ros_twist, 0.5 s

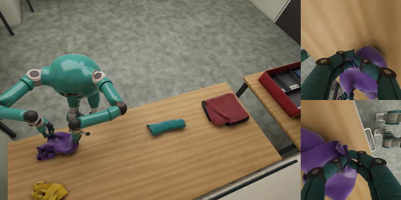R 484 -67 870, -2 13 -99, -100 4 3, 0, tips 0 -14 145, 12 2 146, -12 1 147. L 527 118 881, -5 -17 -98, 98 -18 -2, 0, tips 0 14 144, 12 -1 145, -12 -3 146. Base. Camera 1031 493 2130, -55 8 -83, 2 100 8

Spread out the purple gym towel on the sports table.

right_twist: {linear: {x: 0.001, y: 0.000, z: 0.014}, angular: {x: 0.00, y: 0.00, z: 0.00}}
right_gripper: {position: 0.000}
right_thumb: {thumb_x: 0.000, thumb_y: 0.000, thumb_z: 0.000}
right_index: {index_x: 0.000, index_y: 0.000, index_z: 0.000}
right_middle: {middle_x: 0.000, middle_y: 0.000, middle_z: 0.000}
left_twist: {linear: {x: 0.000, y: 0.000, z: 0.000}, angular: {x: 0.00, y: 0.00, z: 0.00}}
left_gripper: {position: 0.000}
left_thumb: {thumb_x: 0.000, thumb_y: 0.000, thumb_z: 0.000}
left_index: {index_x: 0.000, index_y: 0.000, index_z: 0.000}
left_middle: {middle_x: 0.000, middle_y: 0.000, middle_z: 0.000}
cmd_vel: {linear: {x: 0.000, y: 0.000}, angular: {z: 0.000}}
